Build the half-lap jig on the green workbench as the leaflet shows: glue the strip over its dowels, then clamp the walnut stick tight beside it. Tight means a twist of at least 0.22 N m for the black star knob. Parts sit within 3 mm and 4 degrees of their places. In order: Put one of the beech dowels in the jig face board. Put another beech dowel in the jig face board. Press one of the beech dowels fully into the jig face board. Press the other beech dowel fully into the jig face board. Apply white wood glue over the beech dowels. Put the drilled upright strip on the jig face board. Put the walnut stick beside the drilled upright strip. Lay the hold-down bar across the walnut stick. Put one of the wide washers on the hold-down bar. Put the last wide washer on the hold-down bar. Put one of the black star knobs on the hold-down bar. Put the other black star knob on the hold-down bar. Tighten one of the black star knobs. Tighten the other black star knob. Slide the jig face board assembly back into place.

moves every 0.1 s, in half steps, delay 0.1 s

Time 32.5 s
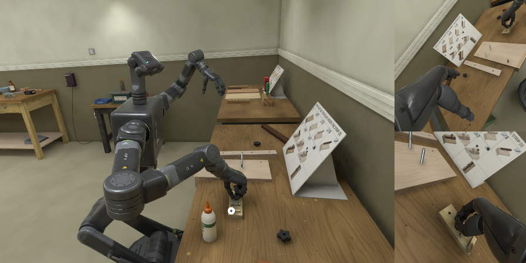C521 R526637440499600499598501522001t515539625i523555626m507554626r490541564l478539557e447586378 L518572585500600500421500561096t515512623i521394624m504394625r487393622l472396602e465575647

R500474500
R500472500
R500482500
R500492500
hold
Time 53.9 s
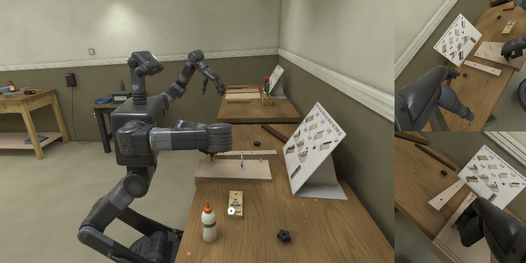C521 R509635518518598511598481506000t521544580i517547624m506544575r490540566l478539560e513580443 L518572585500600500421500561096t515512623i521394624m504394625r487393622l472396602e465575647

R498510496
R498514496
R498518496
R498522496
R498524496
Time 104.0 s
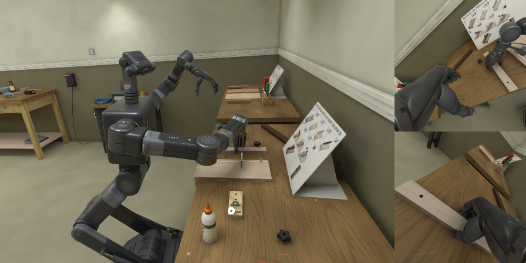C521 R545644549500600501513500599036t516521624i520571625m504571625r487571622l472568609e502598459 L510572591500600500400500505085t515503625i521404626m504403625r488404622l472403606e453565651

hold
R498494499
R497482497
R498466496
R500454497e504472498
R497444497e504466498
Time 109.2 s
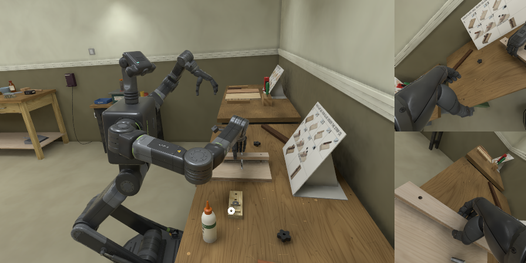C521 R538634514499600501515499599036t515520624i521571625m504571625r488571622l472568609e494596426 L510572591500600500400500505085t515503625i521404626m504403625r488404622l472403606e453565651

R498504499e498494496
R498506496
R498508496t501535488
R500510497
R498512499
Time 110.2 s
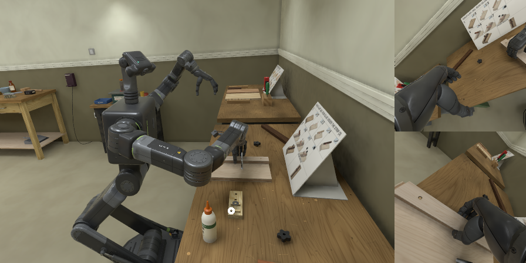C521 R538639514499600501517499598036t515520624i521571625m504571625r488571622l472568609e493598425 L510572591500600500400500505085t515503625i521404626m504403625r488404622l472403606e453565651

Rt502535488
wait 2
Rt501518496i499491498m500494498r500497499
Rt499500500i500499500m500499500r500499500
Rt500499500i500501500m500501500r500501500l500501500
Rt500499500i500502500m500502500r500502500l500502500
Rt500499500i500503500m500503500r500503500l500503500
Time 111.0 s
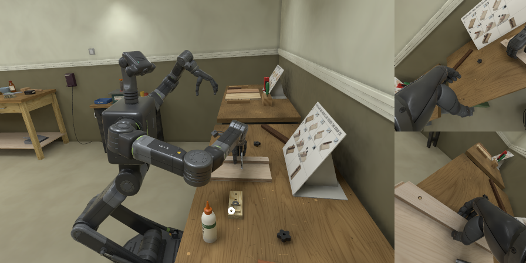C521 R538640514499600501517499598040t515517624i521572625m504572625r488572622l472568609e493598425 L510572591500600500400500505085t515503625i521404626m504403625r488404622l472403606e453565651

R498502496t500498500i500503500m500503500r500503500l500504500
Rt500493500i500508500m500508500r500508500l500513500
Rt500487500i500511500m500512500r500512500l500518500
Rt500486500m500509500
Rt500489500
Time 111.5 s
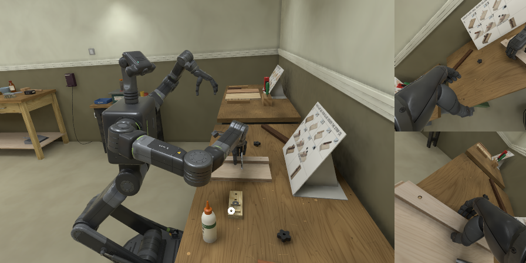C521 R538640514499600501517499598061t515508624i521584625m504584625r488584622l472587610e493598425 L510572591500600500400500505085t515503625i521404626m504403625r488404622l472403606e453565651

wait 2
Rt501499500
Rt501500500
Rt501501500
Rt501502500
R497488497t500503500
R497468500t500504500
R497446500
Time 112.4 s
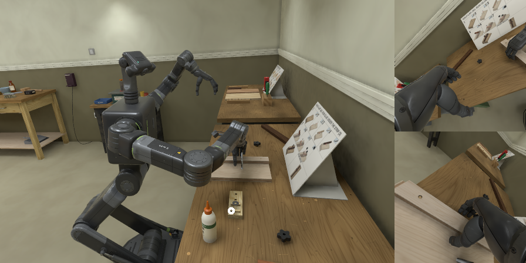C521 R538638514499600501517499598065t515505624i521585625m504585625r488586622l472588609e493597425 L510572591500600500400500505085t515503625i521404626m504403625r488404622l472403606e453565651

R498434499t500502500
R491430486500506500500
R476434466500518500500
R462438446500528500500e467460437
R454444434500534500500
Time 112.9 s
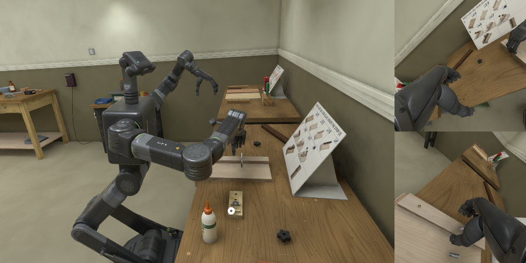C521 R535623510499600501525499597063t515508624i521585625m504585625r488586622l472588609e490589418 L510572591500600500400500505085t515503625i521404626m504403625r488404622l472403606e453565651

R451448428500536500500
R452450427500538500500
R455450427500538500500
R458448426499538502500
R459448428499538502500
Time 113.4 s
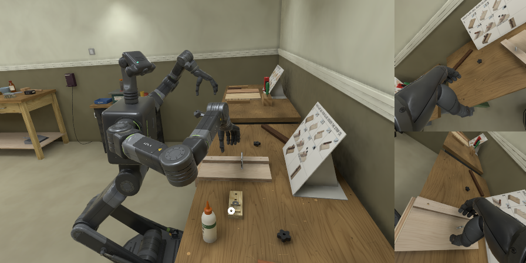C521 R523609492500600502556498583063t515508624i521585625m504585625r488586622l472588609e476581401 L510572591500600500400500505085t515503625i521404626m504403625r488404622l472403606e453565651

R461450426499538502500
R464450426499538502500
R466450426499538502500e438472462
R469448426500538500500
R473448424500536500500
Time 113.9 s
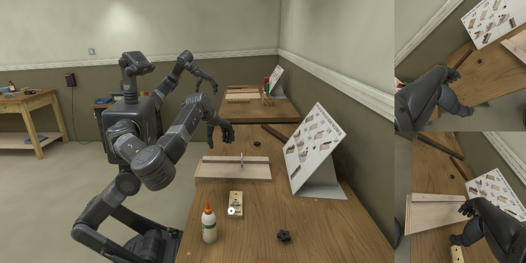C521 R514597473500600501581499559063t515508624i521585625m504585625r488586622l472588609e459574390 L510572591500600500400500505085t515503625i521404626m504403625r488404622l472403606e453565651

R475448422499536502500
R475448422499538502500
R476448424499538502500
R479448424499538502500
R482448426499536502500
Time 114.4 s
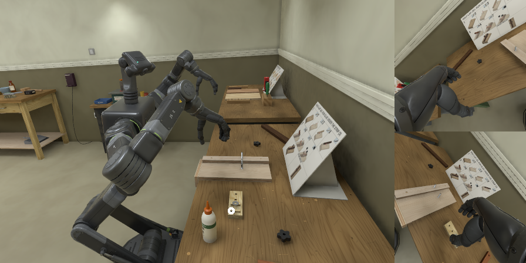C521 R507583453501600501596499529063t515508624i521585625m504585625r488586622l472588609e446572385 L510572590500600500400500505085t515503625i521404626m504403625r488404622l472403606e453565651

R483450427499536502500
R486456437499532502500
R489464448499526502500
R495476466499516502500
hold
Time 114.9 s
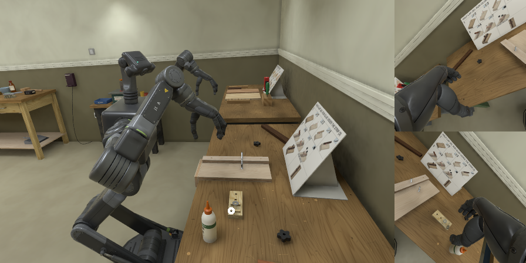C521 R503572437500600501600500501063t515508624i521585625m504585625r488586622l472588609e441570384 L509572590500600500400500505085t515503625i521404626m504403625r488404622l472403606e453565651

hold
hold
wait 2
R502500501
hold
R502500501
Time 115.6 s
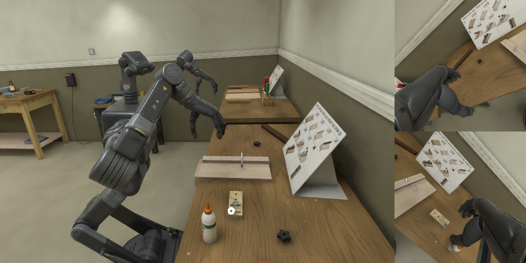C521 R503572436500600500600500500063t515508624i521585625m504585625r488586622l472588609e442570384 L510572590500600500400500505085t515503625i521404626m504403625r488404622l472403606e453565651

R502500501
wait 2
B500500499
B503504489
B507510472
B511516456
B514520446
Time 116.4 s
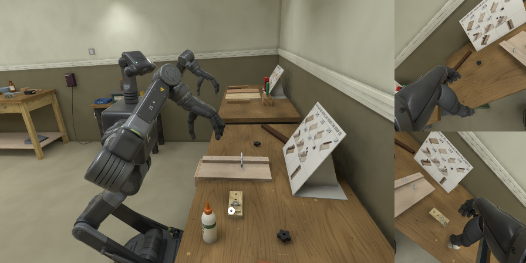C521 R501572434500600501600500496063t515508624i521585625m504585625r488586622l472588609e438570385 L513571588500600500400500509085t515503625i521404626m504403625r488404622l472403606e459565651

B516521443
B514518449
B510513462
B505507481
hold
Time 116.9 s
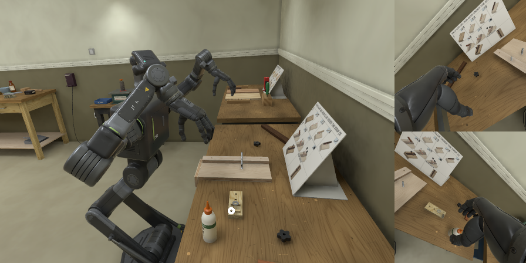C521 R493572429499600500597501477063t515508624i521585625m504585625r488586622l472588609e420570393 L535572578499600500404499529085t515503625i521404626m504403625r488404622l472403606e493565650

hold
hold
hold
hold
hold
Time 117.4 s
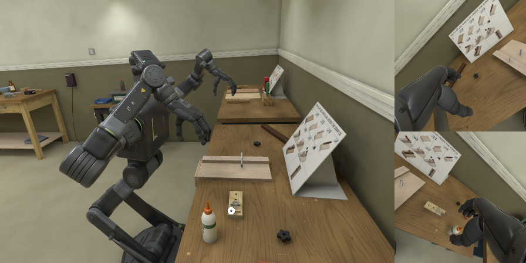C521 R492572429500600500597500477063t515508624i521585625m504585625r488586622l472588609e420570393 L534572578500600500404500529085t515503625i521404626m504403625r488404622l472403606e493565650

hold
hold
Ll500502501
Lt500501500i500498500m500499500r500503500
Lt500504499i501495499m501496500r500524496l501511503
Lt500507499i502493499m502493500r501549476l504538499
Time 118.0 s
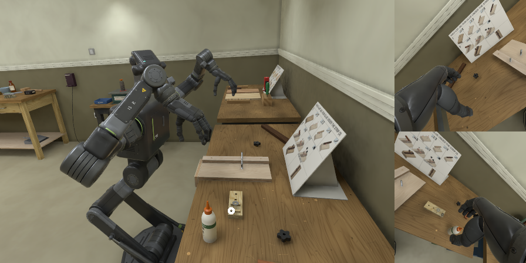C521 R492572429500600500597500477063t515508624i521585625m504585625r488586622l472588609e420570393 L534572578500600500404500529088t515504624i521401626m504402625r488411621l473407607e493565650

Lt500508499i502494499m502492500r502550452l507555476
Li502495499m502494500r501530452l505543454
Lr501508473l502518456
Ll500502479
Lr500500498l500499493
